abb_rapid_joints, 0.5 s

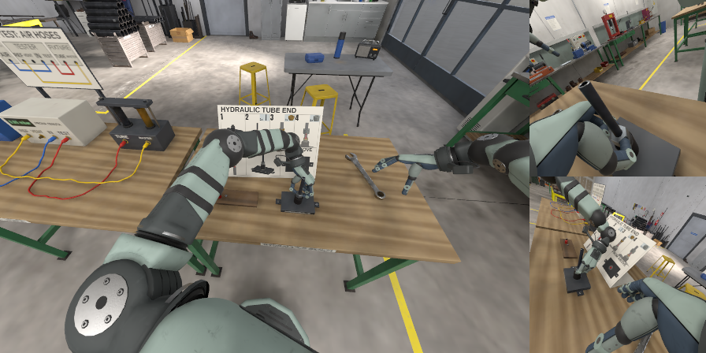R joints 117 28 45 58 18 -65 -65, 594 -163 201, -34 24 -91, 57 82 0, 81, tips 13 -10 103, 18 89 104, 3 89 105, -11 90 102. L joints 101 11 38 53 7 -75 -86, 524 78 61, -42 3 -91, 8 100 0, 11, tips 16 -22 91, 15 -54 91, 6 -37 53, -8 -35 48. Torso joints 743. Base. Head 25 49. Camera 126 33 613, 59 28 -76, 43 -90 0
T_ROB_R: MoveAbsJ [116.6,28.3,44.6,58.1,18.3,-64.8,-65.2], vmax, fine, tool0;
T_ROB_R: g_MoveTo 80.6;
T_ROB_R: Set_thumb [12.5,-10.3,103.3];
T_ROB_R: Set_index [17.7,89.0,104.3];
T_ROB_R: Set_middle [3.3,89.5,105.3];
T_ROB_R: Set_ring [-10.5,89.9,102.2];
T_ROB_L: MoveAbsJ [100.7,11.1,38.1,52.6,6.9,-75.1,-86.3], vmax, fine, tool0;
T_ROB_L: g_MoveTo 11.0;
T_ROB_L: Set_thumb [15.6,-22.1,91.0];
T_ROB_L: Set_index [14.6,-54.2,91.5];
T_ROB_L: Set_middle [5.7,-37.2,53.4];
T_ROB_L: Set_ring [-8.1,-35.0,47.9];
Set_torso [743.4];
Set_base [0.0,0.0,0.0];
Set_head [25.3,49.2];

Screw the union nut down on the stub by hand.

T_ROB_R: MoveAbsJ [116.6,28.4,44.6,58.1,18.3,-64.8,-65.2], vmax, fine, tool0;
T_ROB_L: MoveAbsJ [96.3,2.5,32.4,38.1,1.2,-89.7,-92.3], vmax, fine, tool0;
T_ROB_L: g_MoveTo 0.0;
T_ROB_L: Set_thumb [15.0,-27.3,88.2];
T_ROB_L: Set_index [15.8,-48.0,89.4];
T_ROB_L: Set_middle [5.7,-38.1,52.6];
T_ROB_L: Set_ring [-8.1,-35.4,47.5];
Set_base [0.0,0.1,0.0];
